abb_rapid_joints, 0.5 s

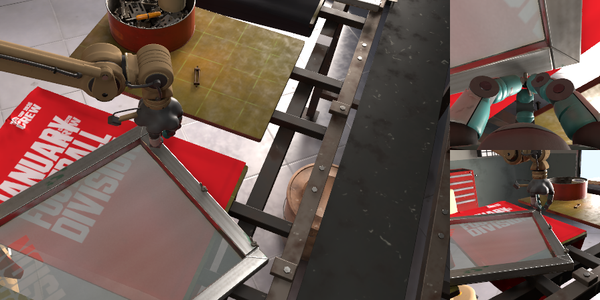R joints 13 61 117 0 90 -72, 732 -158 62, 0 0 -100, 51 86 0, 9, tips 0 -15 117, 12 7 119, -14 8 120. Torso joints 228. Camera 542 -850 1001, 27 52 -81, 92 -39 6
MoveAbsJ [12.7,61.4,117.0,0.1,89.9,-72.4], vmax, fine, tool0;
g_MoveTo 9.5;
Set_thumb [0.0,-15.4,116.8];
Set_index [12.3,7.1,118.9];
Set_middle [-13.7,7.9,119.5];
Set_torso [227.6];

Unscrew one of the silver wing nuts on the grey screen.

MoveAbsJ [12.7,61.4,116.9,-0.2,90.0,-134.6], vmax, fine, tool0;
g_MoveTo 0.0;
Set_thumb [1.0,-13.4,115.9];
Set_index [3.3,1.1,111.9];
Set_middle [-6.7,5.9,115.5];
